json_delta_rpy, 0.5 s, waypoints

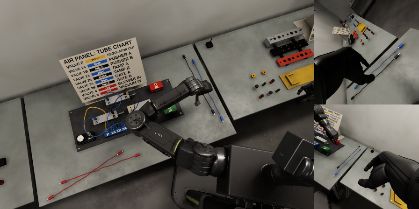R 433 -219 381, -24 35 -91, 82 57 0, 15, tips 13 20 105, 13 58 105, 6 37 62, -8 34 55, -18 33 50. L 445 194 219, 11 6 -99, -49 87 0, 14, tips 13 -21 104, 13 -58 105, 5 -36 62, -8 -34 56, -18 -33 50. Base. Camera -24 353 1220, 34 7 -94, 18 -98 -1

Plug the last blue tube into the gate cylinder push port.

{"right": {"position": {"x": 0.7, "y": -0.2, "z": -0.3}, "thumb": {"thumb_x": 0.1, "thumb_y": 0.9, "thumb_z": 0.0}, "index": {"index_x": -0.1, "index_y": 0.1, "index_z": 0.0}, "middle": {"middle_x": -0.1, "middle_y": 0.1, "middle_z": 0.1}, "ring": {"ring_x": -0.1, "ring_y": 0.1, "ring_z": -0.1}, "little": {"little_x": 0.0, "little_y": 0.1, "little_z": -0.3}}, "left": {"position": {"x": -0.7, "y": -95.6, "z": -98.1}, "rotation": {"roll": -20.8, "pitch": 29.5, "yaw": -5.5}, "thumb": {"thumb_x": 0.1, "thumb_y": 0.0, "thumb_z": 0.0}, "index": {"index_x": -0.1, "index_y": -0.1, "index_z": 0.0}, "middle": {"middle_x": 0.0, "middle_y": 0.1, "middle_z": 0.0}, "little": {"little_x": 0.6, "little_y": 0.0, "little_z": -0.6}}, "base": {"forward": -0.1, "left": -0.2, "turn_left": 0.0}}
